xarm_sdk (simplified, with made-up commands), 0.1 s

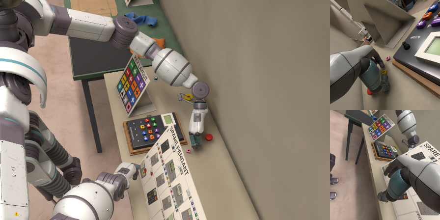R 310 -293 877, 4 5 -100, 58 81 6, 70, tips 21 13 153, 30 103 155, 6 104 155. L 672 -98 784, 9 -24 -97, 39 90 -19, 14, tips 24 -34 133, 26 -83 136, 9 -54 93. Base. Camera 275 -1005 2094, 17 65 -74, 97 -24 1
right.set_servo_cartesian([309.7, -293.2, 877.0, 176.4, 0.1, 144.6])
right.set_gripper_position(499)
right.move_thumb(21.3, 13.1, 153.3)
right.move_index(29.8, 103.3, 154.9)
right.move_middle(5.8, 103.6, 154.5)
left.set_servo_cartesian([672.0, -97.8, 784.3, -168.9, 10.0, 158.3])
left.set_gripper_position(103)
left.move_thumb(23.7, -33.7, 133.3)
left.move_index(25.6, -82.5, 135.6)
left.move_middle(8.6, -54.4, 92.8)
base.move(0.0, 0.0, 0.0)

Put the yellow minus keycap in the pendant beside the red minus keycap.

right.set_servo_cartesian([309.9, -293.2, 877.0, 176.4, 0.0, 144.6])
right.move_thumb(21.4, 12.8, 153.3)
right.move_index(29.8, 103.5, 154.9)
right.move_middle(5.8, 104.0, 154.5)
left.set_servo_cartesian([671.9, -97.9, 783.8, -168.9, 10.0, 158.4])
left.set_gripper_position(74)
left.move_thumb(24.2, -36.7, 133.2)
left.move_index(26.0, -78.1, 135.6)
left.move_middle(8.7, -54.4, 92.9)
